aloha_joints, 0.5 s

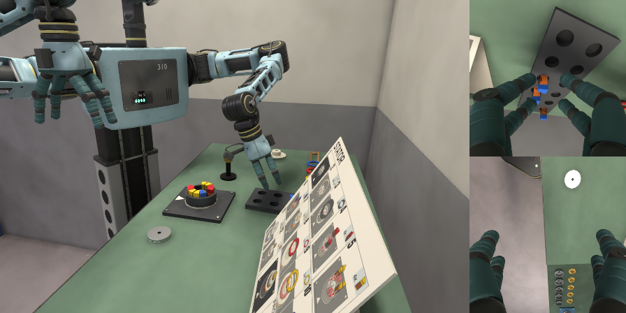R joints 109 78 -75 123 113 -115 23, 341 -305 321, 0 0 -100, 88 47 0, 112, tips 19 -66 131, 19 66 131, -19 66 131, -19 -66 131. L joints 101 24 -114 103 76 -83 37, 491 119 100, 27 29 -92, -73 69 0, 27, tips 19 22 131, 19 -22 131, -19 -22 131, -19 22 131. Torso joints 728. Base. Camera 948 -501 451, -65 68 -35, 72 69 0
[1.771, 0.422, -1.987, 1.794, 1.334, -1.444, 0.639, 0.24, 0.019, 0.022, 0.131, 0.019, -0.022, 0.131, -0.019, -0.022, 0.131, -0.019, 0.022, 0.131, 1.903, 1.354, -1.304, 2.145, 1.979, -2.012, 0.404, 1.00, 0.019, -0.066, 0.131, 0.019, 0.066, 0.131, -0.019, 0.066, 0.131, -0.019, -0.066, 0.131, 0.728, 0.000, 0.000, 0.000]

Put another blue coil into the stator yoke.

[1.735, 0.600, -2.024, 1.432, 1.319, -1.159, -0.087, 0.24, 0.019, 0.022, 0.131, 0.019, -0.021, 0.131, -0.019, -0.021, 0.132, -0.019, 0.021, 0.131, 1.902, 1.354, -1.305, 2.146, 1.978, -2.011, 0.404, 1.00, 0.019, -0.066, 0.131, 0.019, 0.066, 0.131, -0.019, 0.066, 0.131, -0.019, -0.066, 0.131, 0.729, 0.000, 0.000, 0.000]
